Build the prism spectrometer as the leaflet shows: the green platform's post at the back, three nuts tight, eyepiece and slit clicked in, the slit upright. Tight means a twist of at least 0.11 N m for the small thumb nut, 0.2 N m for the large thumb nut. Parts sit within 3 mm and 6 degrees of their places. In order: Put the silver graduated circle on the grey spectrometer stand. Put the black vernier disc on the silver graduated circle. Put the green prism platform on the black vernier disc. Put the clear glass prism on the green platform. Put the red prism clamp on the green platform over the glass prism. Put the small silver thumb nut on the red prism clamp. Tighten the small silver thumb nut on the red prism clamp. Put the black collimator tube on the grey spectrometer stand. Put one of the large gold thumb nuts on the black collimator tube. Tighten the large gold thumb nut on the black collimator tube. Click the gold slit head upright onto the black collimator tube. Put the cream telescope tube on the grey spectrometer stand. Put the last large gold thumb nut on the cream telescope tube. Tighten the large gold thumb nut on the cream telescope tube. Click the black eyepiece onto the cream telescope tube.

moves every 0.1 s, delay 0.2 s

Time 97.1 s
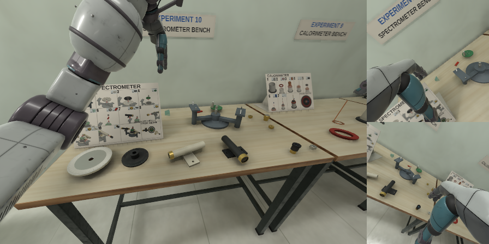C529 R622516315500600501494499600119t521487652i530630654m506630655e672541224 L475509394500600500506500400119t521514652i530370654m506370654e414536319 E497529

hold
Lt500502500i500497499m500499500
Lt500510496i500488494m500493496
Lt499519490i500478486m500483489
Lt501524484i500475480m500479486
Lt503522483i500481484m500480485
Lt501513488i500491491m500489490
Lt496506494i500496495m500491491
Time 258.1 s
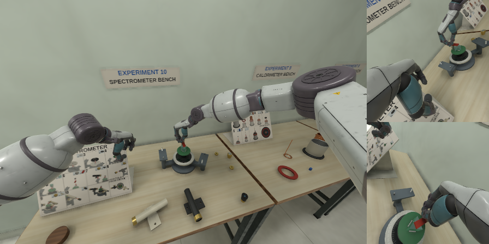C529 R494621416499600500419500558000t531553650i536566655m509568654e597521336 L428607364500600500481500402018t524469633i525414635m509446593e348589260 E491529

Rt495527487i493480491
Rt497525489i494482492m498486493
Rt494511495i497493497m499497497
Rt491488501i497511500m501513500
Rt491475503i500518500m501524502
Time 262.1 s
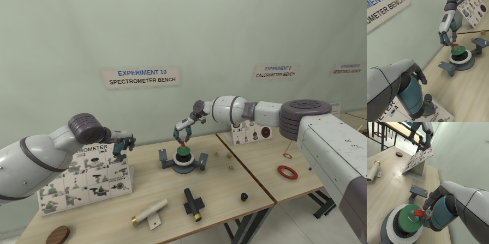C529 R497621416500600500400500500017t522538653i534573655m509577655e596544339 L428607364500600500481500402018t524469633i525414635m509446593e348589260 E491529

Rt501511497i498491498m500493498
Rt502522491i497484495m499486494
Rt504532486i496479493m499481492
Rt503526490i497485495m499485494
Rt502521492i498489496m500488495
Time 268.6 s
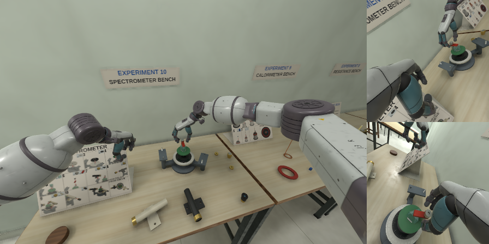C529 R497621417500600500400500503041t521527653i534588655m509589655e596544339 L428607364500600500481500402018t524469633i525414635m509446593e348589260 E491529

R500500500i500499500m500499500
Rt500504500i500495500m500496500
Rt500505500i500495500m500495500
Ri500495500m500495500
Rt500504500i500495500m500495500
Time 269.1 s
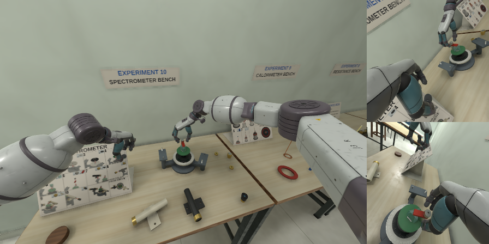C529 R497621417500600499400500502035t521530653i534585655m509585655e595544339 L428607364500600500481500402018t524469633i525414635m509446593e348589260 E491529

Rt500504500i500495500m500495500
Rt500504500i500494500m500495500
Rt500504500i500494500m500495500
Rt500504500i500494500m500495500
Rt500505500i500494500m500495500
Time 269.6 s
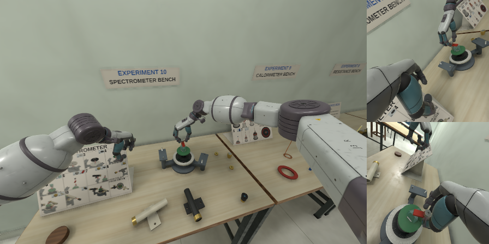C529 R497621417500600499400500502021t521536653i534577655m509578655e595544339 L428607364500600500481500402018t524469633i525414635m509446593e348589260 E491529

Rt500505500i500494500m500495500
Rt500499500i499499500m500498500
Rt501510497i498495498m500496498
Rt502524492i497489495m499490495
Rt504536486i497482493m499485492
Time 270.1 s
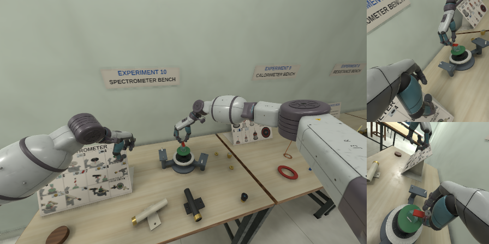C529 R497621417500600499400500502015t521538653i534573655m509574655e595544339 L428607364500600500481500402018t524469633i525414635m509446593e348589260 E491529

Rt504535486i497482493m499484492
Ri497482493m499483492
Rt504534486
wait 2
R500500500500504500500
R500500500500510499500
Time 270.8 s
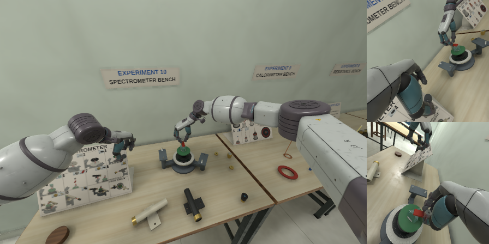C529 R497621417500600499400500502010t521541653i535570654m508573654e596544339 L428607364500600500481500402018t524469633i525414635m509446593e348589260 E491529

R500500500500514499500
R500500501500514500500
R500500501500513500500
R500500501500513500500t508534486i496486494m499481491e505485497
R500499501500512500500
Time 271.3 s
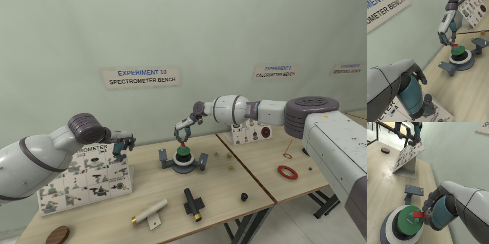C528 R497621417501600499403501523010t518541652i535568654m508574655e599540337 L428607364500600500481500402018t524469633i525414635m509446593e348589260 E491529

R500499501501512500500
R500500502501511500500
R500499501500510500500t512534486m499481490
R500499502500508499500
R500500502500506499500
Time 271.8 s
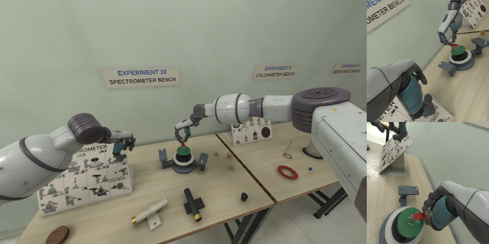C528 R497621417500600499409500543009t516542652i535568654m508574655e601533336 L428607364500600500481500402018t524469633i525414635m509446593e348589260 E491529

R500500502500504500500
R500499501500504500500t514534486
R500499501500504499500e496489500
R500500501501503499500e496489500
R499500501501503500500t515534486i495485494
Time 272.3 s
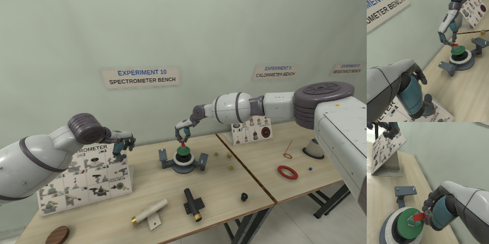C529 R497621417500600499413501550009t516542652i535569654m508573654e600529336 L428607364500600500481500402018t524469633i525414635m509446593e347589260 E491529

R500500501500503500500
R500500501500503499500
R500500502500503499500
R501499502500503500500
R500500500500499500500
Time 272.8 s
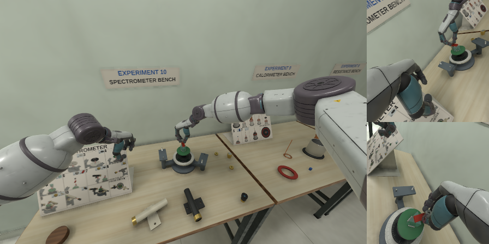C528 R496621416501600499416501554010t523541653i534569654m508573654e599526336 L428607364500600500481500402018t524469633i525414635m509446593e348589260 E491529

hold
Rt498529487m499481490
Rt491520491i498487494m499484493
Ri498484493
R502499499500500500500
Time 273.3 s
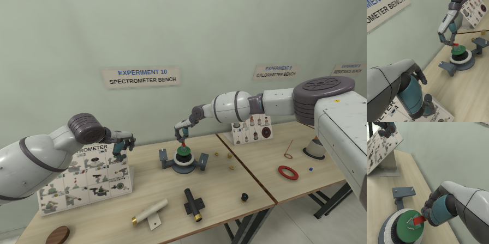C529 R496621416500600499415501553000t536559647i532568654m507568652e600527335 L428607364500600500481500402018t524469633i525414635m509446593e348589259 E491529

Rt490516493i497482493m500487494
hold
Rm500487493
Rt492515493m500488494
Rt490503498i497490495m501496497
Rt490482505i500509500m501511501
Rt488469506i500516499m501515501
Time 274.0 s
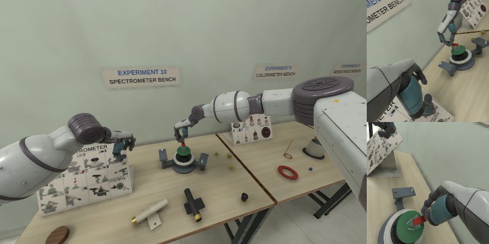C529 R495621417500600499415500553000t536559647i535571655m507566653e599527336 L428607364500600500481500402018t524469633i525414635m509446593e348589260 E491529

Rt487468507i501515500m501517502
Rt486467505i500510500m501515501
Rt489482501i499504500m501508501
Rt497496500
Rt500503500
